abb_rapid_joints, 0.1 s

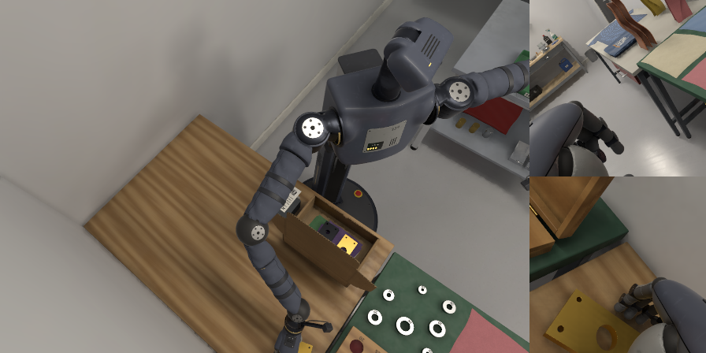R joints 73 49 -117 71 40 -40 96, 606 -431 19, 0 0 -100, 83 -55 0, 72, tips 15 3 124, 21 91 126, 4 91 126, -13 91 121, -28 93 108. L joints 72 96 -77 131 45 -61 75, 459 421 302, 19 -1 -98, -89 -41 -17, 13, tips 15 -27 124, 15 -67 126, 6 -43 74, -10 -40 66, -22 -39 59. Torso joints 811. Base. Camera 613 -462 1386, -44 7 -89, 25 97 -5
T_ROB_R: MoveAbsJ [73.5,49.0,-117.1,70.9,40.3,-39.8,95.9], vmax, fine, tool0;
T_ROB_R: g_MoveTo 72.4;
T_ROB_R: Set_thumb [15.0,3.2,124.4];
T_ROB_R: Set_index [20.9,90.6,125.8];
T_ROB_R: Set_middle [3.9,90.5,125.7];
T_ROB_R: Set_ring [-12.8,90.6,121.2];
T_ROB_R: Set_little [-27.7,92.5,108.0];
T_ROB_L: MoveAbsJ [72.1,96.0,-76.9,131.0,45.4,-61.3,74.6], vmax, fine, tool0;
T_ROB_L: g_MoveTo 13.0;
T_ROB_L: Set_thumb [15.1,-27.1,124.4];
T_ROB_L: Set_index [15.5,-67.0,125.8];
T_ROB_L: Set_middle [6.1,-43.3,74.3];
T_ROB_L: Set_ring [-9.6,-40.0,66.3];
T_ROB_L: Set_little [-21.7,-39.1,59.2];
Set_torso [811.0];
Set_base [0.0,0.0,0.0];

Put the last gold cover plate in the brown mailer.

T_ROB_R: MoveAbsJ [72.9,48.7,-116.9,70.2,39.8,-39.4,96.3], vmax, fine, tool0;
T_ROB_R: g_MoveTo 72.7;
T_ROB_R: Set_thumb [15.1,2.9,124.4];
T_ROB_R: Set_index [20.8,90.8,125.8];
T_ROB_R: Set_middle [3.9,90.7,125.7];
T_ROB_R: Set_ring [-12.8,90.8,121.2];
T_ROB_R: Set_little [-27.7,92.7,108.0];
T_ROB_L: Set_thumb [14.9,-27.1,124.7];
T_ROB_L: Set_index [14.7,-66.1,125.8];
T_ROB_L: Set_middle [6.1,-43.4,74.2];
T_ROB_L: Set_ring [-9.6,-39.9,66.2];
T_ROB_L: Set_little [-21.5,-39.1,59.2];
